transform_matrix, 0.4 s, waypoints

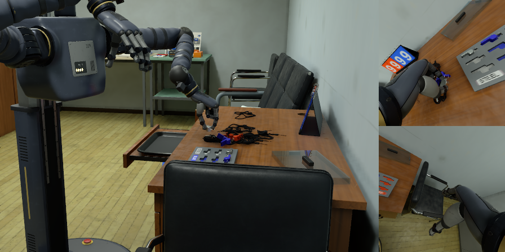R 471 -236 1117, 0 0 -100, 100 0 0, 96, tips 15 -12 123, 21 106 124, 4 106 125, -13 107 122, -28 104 102. L 455 295 838, 4 5 -100, -93 -36 -6, 6, tips 15 -32 125, 16 -61 126, 6 -45 64, -10 -41 58, -22 -41 52. Base. Camera 1122 -1148 1234, -45 86 -24, 89 46 1
right matrix: 0.000 1.000 0.000 0.471 1.000 0.000 -0.001 -0.236 -0.001 0.000 -1.000 1.117; gripper: 0.096; thumb: 0.015 -0.012 0.123; index: 0.021 0.106 0.124; middle: 0.004 0.106 0.125; ring: -0.013 0.107 0.122; little: -0.028 0.104 0.102
left matrix: 0.362 -0.931 0.044 0.455 -0.931 -0.360 0.054 0.295 -0.035 -0.061 -0.998 0.838; gripper: 0.006; thumb: 0.015 -0.032 0.125; index: 0.016 -0.061 0.126; middle: 0.006 -0.045 0.064; ring: -0.010 -0.041 0.058; little: -0.022 -0.041 0.052
base: 0.000 0.000 0.000

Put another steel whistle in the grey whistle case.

right matrix: 0.000 1.000 0.000 0.471 1.000 0.000 0.000 -0.236 0.000 0.000 -1.000 1.116
left matrix: -0.226 -0.967 0.117 0.500 -0.965 0.239 0.111 0.243 -0.136 -0.088 -0.987 0.837; gripper: 0.000; thumb: 0.016 -0.042 0.122; index: 0.017 -0.052 0.123; ring: -0.010 -0.042 0.058; little: -0.021 -0.041 0.053
